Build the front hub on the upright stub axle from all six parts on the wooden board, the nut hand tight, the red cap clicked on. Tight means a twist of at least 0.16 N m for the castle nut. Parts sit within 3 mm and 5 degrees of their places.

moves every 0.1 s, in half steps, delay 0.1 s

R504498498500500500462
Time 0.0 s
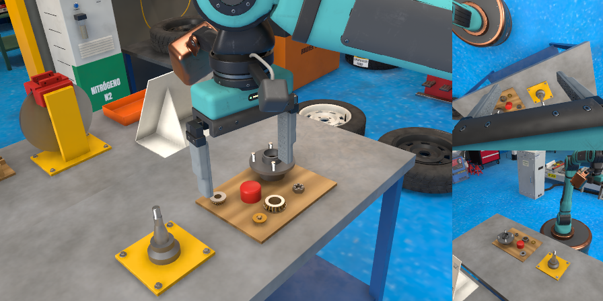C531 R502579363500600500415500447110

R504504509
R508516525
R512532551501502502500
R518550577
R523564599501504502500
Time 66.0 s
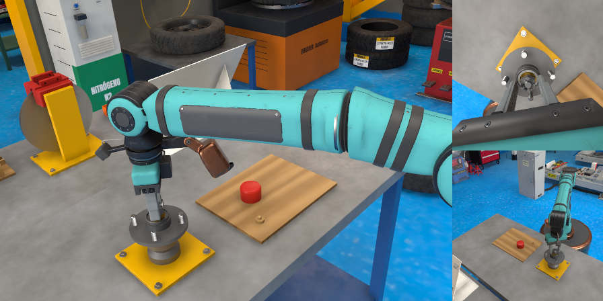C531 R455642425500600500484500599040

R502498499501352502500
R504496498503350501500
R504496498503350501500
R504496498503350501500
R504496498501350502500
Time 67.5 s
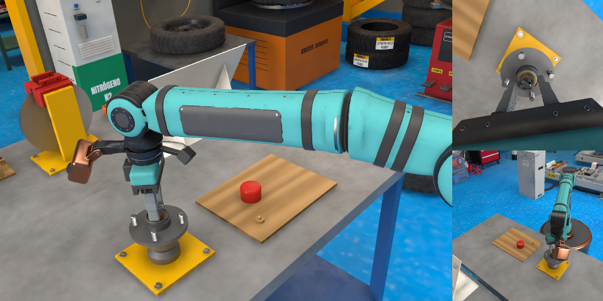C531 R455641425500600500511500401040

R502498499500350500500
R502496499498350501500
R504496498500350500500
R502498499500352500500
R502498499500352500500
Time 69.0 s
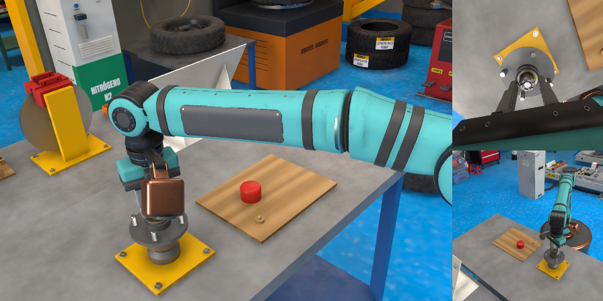C531 R455642425499600500590501544032

hold
R502496499500508500500
R502496499500546500500
R502496499500592500500
R503496501500626500500
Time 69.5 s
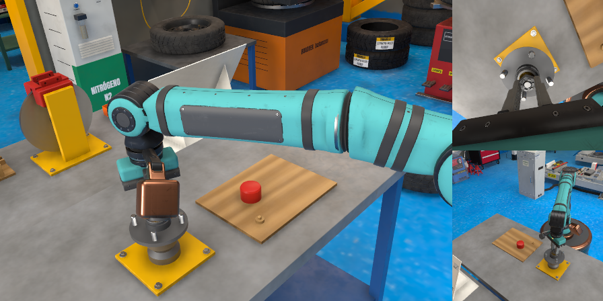C531 R455642425499600500595501532026

R503496501500642500500
R503496501500646500500
R503496501500648500500
R504496500500650500500
R504496498498650501500
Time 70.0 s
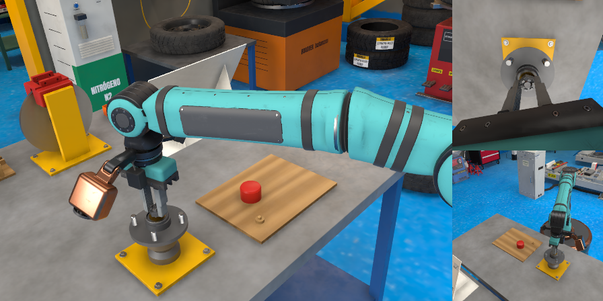C531 R455642425500600500580500440026

R504496498498650501500
R504496498498650501500
R504496498498650501500
R504496498498650501500
R504496498498650501500
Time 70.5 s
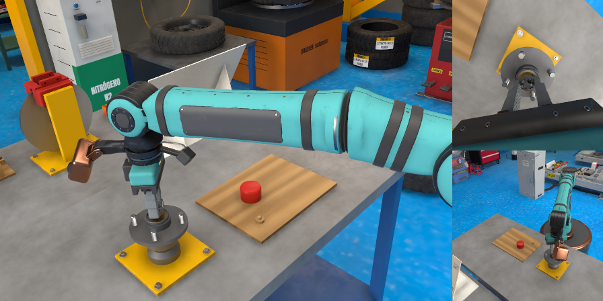C531 R454642425500600500488500401026

R504496498498650501500
R504496498498650501500
R504496498498650501500
R504498498498650501500
R504498498498650501500
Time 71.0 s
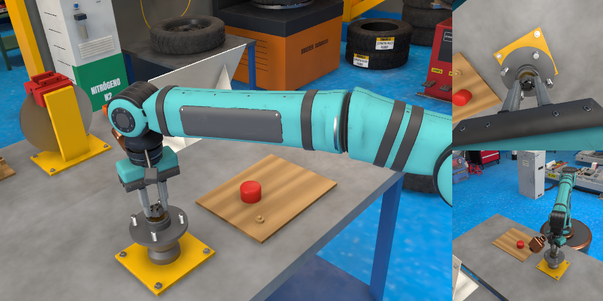C531 R455642426500600500408500460026

R503498497498650501500
R503498497498650501500
R503498497498648501500
R504498498498648501500
R502496499498650501500
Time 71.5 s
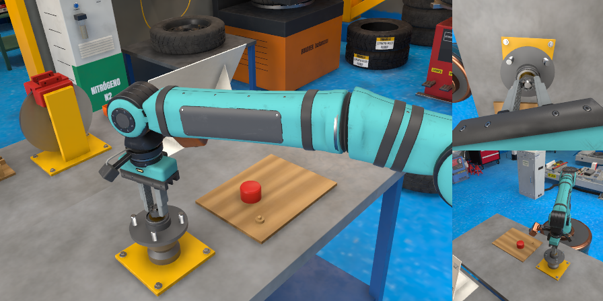C531 R455642426500600500419500558026

R501496497498650501500
R501496497498648501500
R501496497498612501500
R501496497499568503500
hold
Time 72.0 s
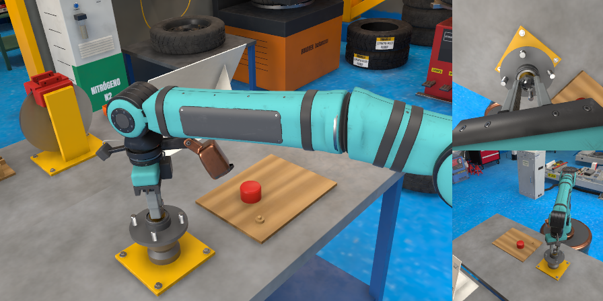C531 R455642425500600500500500600026

hold
hold
hold
R502496499499500503515
R502496499499498503514
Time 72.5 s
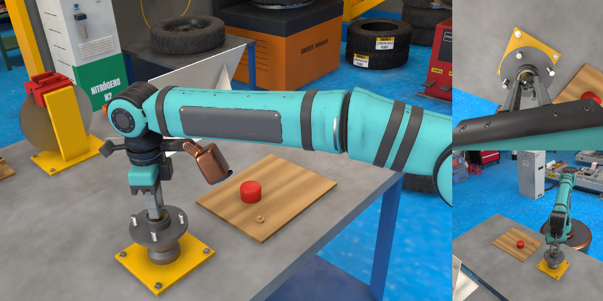C531 R455642425500600500508500600026

hold
hold
R502498499500496500500
R502498499500462500500
R502498499500418500500
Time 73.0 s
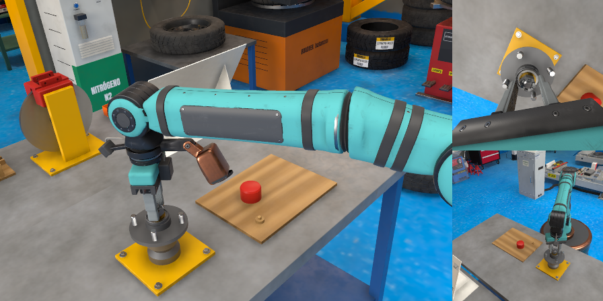C531 R455642425499600500506500600040

R504496498500380500500
R504496498502362499500
R502496499503354501500
R502498499503352501500
R502498499501350502500
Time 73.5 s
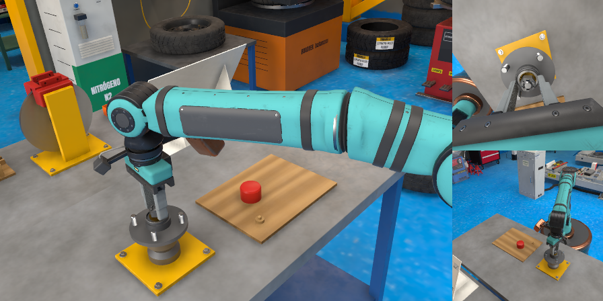C531 R455642425500600500430500572040

R504498498501350502500
R504496498501350502500
R504496498501350502500
R502496499501350502500
R502496499501350502500
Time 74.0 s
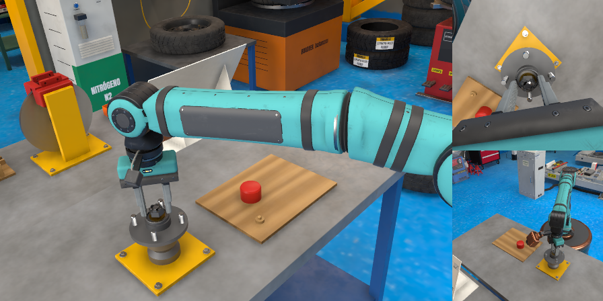C531 R455642425500600499403500476040

R503496501501350502500
R504496500501350502500
R504496500501350502500
R504496498500350500500
R502498499500350500500
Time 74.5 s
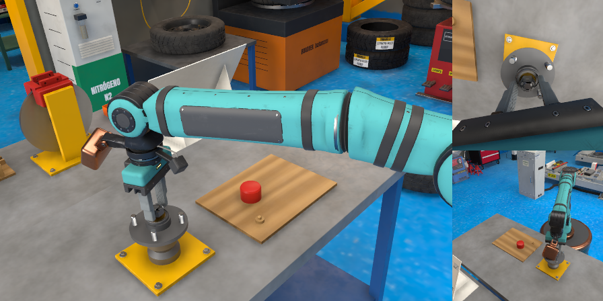C531 R455642425500600500472500404040

R502498499500350500500
R502498499500352500500
R504496498500352500500
R504496498500350500500
R503496501500350500500
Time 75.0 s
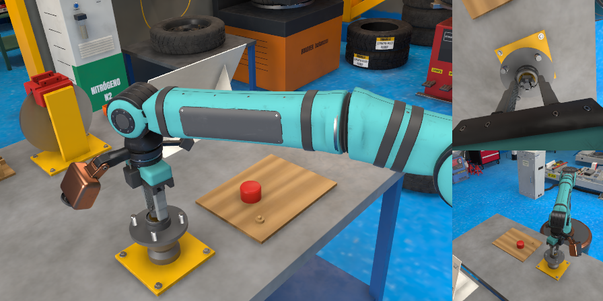C531 R455642425500600500568500427040

R503496501500350500500
R503496501500350500500
R504496498500350500500
R504496498500380500500
R502498499499424498500
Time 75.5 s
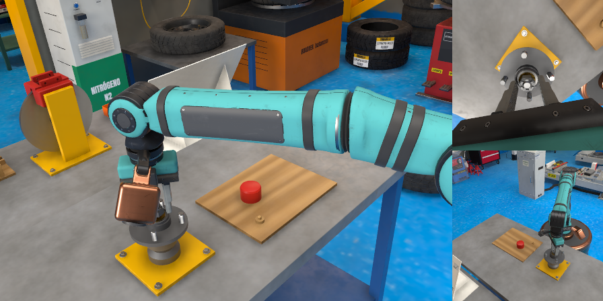C531 R455642425499600500598501521040

hold
R502498499
hold
hold
R504496500500500500460
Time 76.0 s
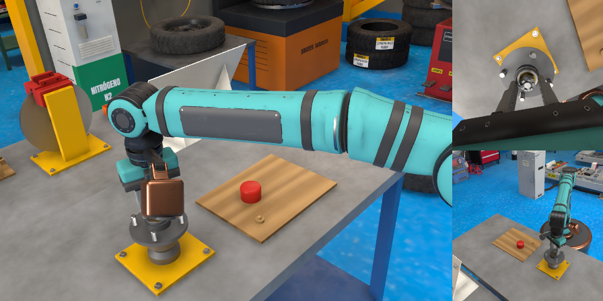C531 R455642425500600500590500544040

hold
hold
hold
hold
R503496501500530500500
R503496501500574500500
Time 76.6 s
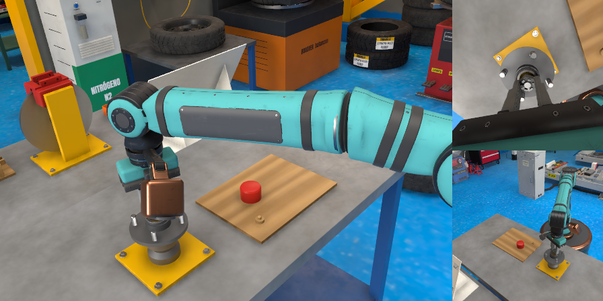C531 R455642425500600500590500544026

R504496500500614500500
R504496500501638502500
R504496500501646502500
R504496500500650500500
R504496500500650500500
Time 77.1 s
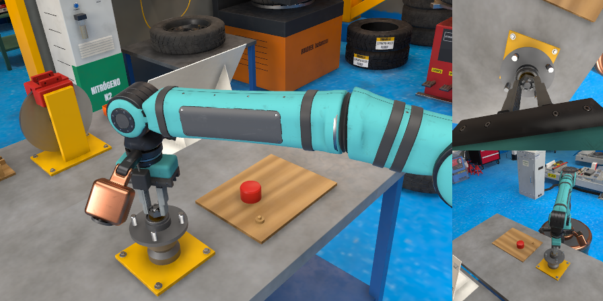C531 R455642425500600500594500466026

R504496500500652500500
R504496500500652500500
R504496500500652500500
R506496500500652500500
R506496498500650500500
